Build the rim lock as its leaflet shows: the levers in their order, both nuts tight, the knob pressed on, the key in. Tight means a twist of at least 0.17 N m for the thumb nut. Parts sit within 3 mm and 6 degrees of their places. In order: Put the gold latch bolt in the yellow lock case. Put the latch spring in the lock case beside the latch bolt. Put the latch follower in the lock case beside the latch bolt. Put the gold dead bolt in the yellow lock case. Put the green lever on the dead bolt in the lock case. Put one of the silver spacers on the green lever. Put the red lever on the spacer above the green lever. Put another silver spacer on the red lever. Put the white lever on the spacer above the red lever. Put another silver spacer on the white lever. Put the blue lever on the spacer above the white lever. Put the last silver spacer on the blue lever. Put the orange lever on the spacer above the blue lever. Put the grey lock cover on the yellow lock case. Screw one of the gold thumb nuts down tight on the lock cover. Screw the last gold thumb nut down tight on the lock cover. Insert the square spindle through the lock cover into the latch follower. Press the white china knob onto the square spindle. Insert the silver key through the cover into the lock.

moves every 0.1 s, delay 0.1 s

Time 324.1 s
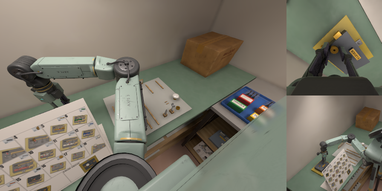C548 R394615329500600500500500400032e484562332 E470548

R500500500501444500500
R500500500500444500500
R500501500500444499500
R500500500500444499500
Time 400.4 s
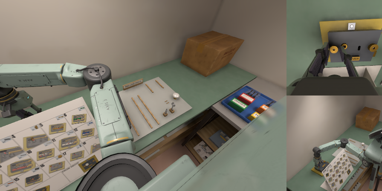C548 R368614315500600500588500547032e457565327 E470548

hold
hold
hold
hold
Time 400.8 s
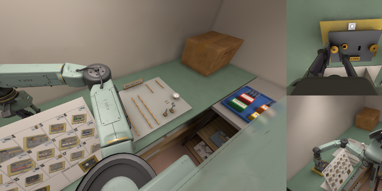C548 R368614315499600500588500547023e457565327 E470548

hold
hold
hold
R500500500500506500500e499503500
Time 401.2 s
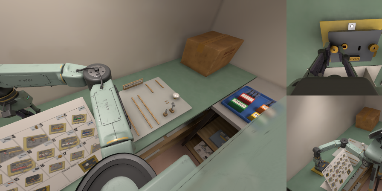C548 R368614315499600500588500547023e457565327 E470548

R500500500500513500500
R500500500500523500500
R500500500500533500500
R500500500500539500500
